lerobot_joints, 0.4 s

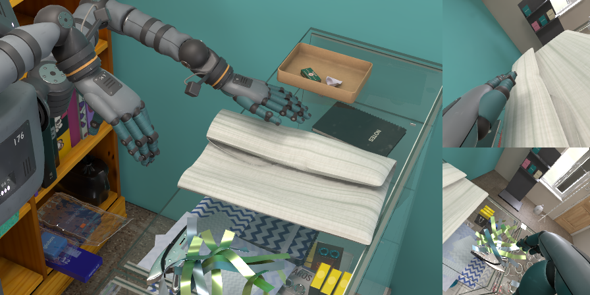R joints 151 10 -91 97 -67 90 -93, 318 60 1225, 0 0 -100, 100 0 0, 96, tips 15 -12 123, 21 106 124, 4 106 125, -13 107 122, -28 104 102. L joints 70 109 -73 116 65 -36 38, 413 450 1015, 31 5 -95, -93 -22 -31, 30, tips 56 -104 74, 27 -144 97, 4 -153 102, -18 -145 97, -40 -123 85. Torso joints 719. Camera 862 -734 2009, -32 70 -64, 89 45 4
{"right_j1.pos": 150.6, "right_j2.pos": 9.9, "right_j3.pos": -90.9, "right_j4.pos": 97.0, "right_j5.pos": -66.5, "right_j6.pos": 90.3, "right_j7.pos": -92.9, "right_grip.pos": 100, "right_thumb_x.pos": 14.9, "right_thumb_y.pos": -12.0, "right_thumb_z.pos": 123.1, "right_index_x.pos": 21.1, "right_index_y.pos": 105.6, "right_index_z.pos": 124.2, "right_middle_x.pos": 3.9, "right_middle_y.pos": 106.3, "right_middle_z.pos": 125.3, "right_ring_x.pos": -12.6, "right_ring_y.pos": 106.7, "right_ring_z.pos": 121.6, "right_little_x.pos": -28.2, "right_little_y.pos": 104.3, "right_little_z.pos": 102.2, "left_j1.pos": 70.0, "left_j2.pos": 108.7, "left_j3.pos": -73.0, "left_j4.pos": 116.5, "left_j5.pos": 65.0, "left_j6.pos": -35.7, "left_j7.pos": 38.3, "left_grip.pos": 31, "left_thumb_x.pos": 55.8, "left_thumb_y.pos": -103.6, "left_thumb_z.pos": 74.2, "left_index_x.pos": 26.9, "left_index_y.pos": -143.8, "left_index_z.pos": 96.8, "left_middle_x.pos": 3.9, "left_middle_y.pos": -153.5, "left_middle_z.pos": 102.2, "left_ring_x.pos": -17.5, "left_ring_y.pos": -145.0, "left_ring_z.pos": 97.4, "left_little_x.pos": -40.1, "left_little_y.pos": -122.6, "left_little_z.pos": 84.8, "t1.pos": 718.7}

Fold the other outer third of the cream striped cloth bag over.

{"right_j1.pos": 150.6, "right_j2.pos": 9.9, "right_j3.pos": -91.0, "right_j4.pos": 97.5, "right_j5.pos": -66.6, "right_j6.pos": 90.1, "right_j7.pos": -92.5, "right_grip.pos": 100, "right_thumb_x.pos": 14.9, "right_thumb_y.pos": -12.0, "right_thumb_z.pos": 123.1, "right_index_x.pos": 21.1, "right_index_y.pos": 105.6, "right_index_z.pos": 124.3, "right_middle_x.pos": 3.9, "right_middle_y.pos": 106.3, "right_middle_z.pos": 125.3, "right_ring_x.pos": -12.6, "right_ring_y.pos": 106.7, "right_ring_z.pos": 121.6, "right_little_x.pos": -28.2, "right_little_y.pos": 104.3, "right_little_z.pos": 102.2, "left_j1.pos": 79.1, "left_j2.pos": 81.6, "left_j3.pos": -62.1, "left_j4.pos": 111.8, "left_j5.pos": 49.3, "left_j6.pos": -79.8, "left_j7.pos": 62.9, "left_grip.pos": 31, "left_thumb_x.pos": 55.8, "left_thumb_y.pos": -103.6, "left_thumb_z.pos": 74.3, "left_index_x.pos": 27.0, "left_index_y.pos": -143.0, "left_index_z.pos": 96.6, "left_middle_x.pos": 4.1, "left_middle_y.pos": -153.6, "left_middle_z.pos": 102.1, "left_ring_x.pos": -17.4, "left_ring_y.pos": -145.1, "left_ring_z.pos": 97.3, "left_little_x.pos": -39.4, "left_little_y.pos": -123.1, "left_little_z.pos": 85.0, "t1.pos": 720.6}
